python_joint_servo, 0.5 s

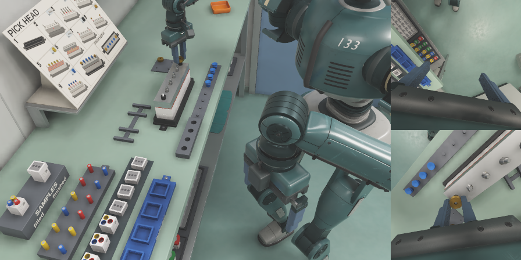R joints 77 107 -83 119 -89 83 -94, 276 -489 118, 0 0 -100, 96 28 0, 24. L joints 98 47 -77 97 -82 108 -128, 466 229 265, 0 0 -100, 0 100 0, 110. Torso joints 436. Base. Camera 745 491 822, -33 -63 -70, -86 51 -6
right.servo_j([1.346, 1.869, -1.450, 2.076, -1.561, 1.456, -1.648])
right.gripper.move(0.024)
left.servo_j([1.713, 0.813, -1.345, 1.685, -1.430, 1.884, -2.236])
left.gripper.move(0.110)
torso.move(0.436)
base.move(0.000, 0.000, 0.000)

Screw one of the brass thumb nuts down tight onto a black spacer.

right.servo_j([1.329, 1.867, -1.434, 2.078, -1.557, 1.457, -0.527])
right.gripper.move(0.013)
left.servo_j([1.713, 0.814, -1.345, 1.684, -1.430, 1.885, -2.236])
